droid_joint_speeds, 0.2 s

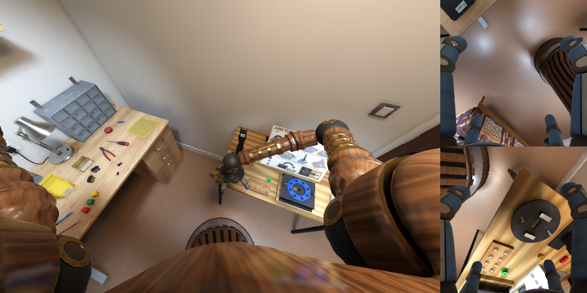R joints 42 67 -129 122 42 -78 138, 434 -126 107, 10 -9 -99, 73 -67 14, 191, tips 0 -105 180, 110 0 179, 0 106 180, -111 0 179. L joints 40 89 94 130 -87 -89 -9, 0 673 421, 0 -1 -100, 95 -32 1, 195, tips 0 110 179, 110 0 179, 0 -110 179, -110 0 179. Torso joints 516. Base. Camera 105 -7 988, 54 -7 -84, -13 -99 0

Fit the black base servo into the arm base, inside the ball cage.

[0.00, 0.00, 0.00, 0.00, 0.00, 0.00, 0.00, 0.00, 0.000, 0.000, 0.000, 0.000, 0.000, 0.000, 0.000, 0.000, 0.000, 0.000, 0.000, 0.000, 0.00, 0.00, 0.00, 0.00, 0.00, 0.00, 0.00, 0.00, 0.000, 0.000, 0.000, 0.000, 0.000, 0.000, 0.000, 0.000, 0.000, 0.000, 0.000, 0.000, 0.000, 0.000, 0.000, 0.00]
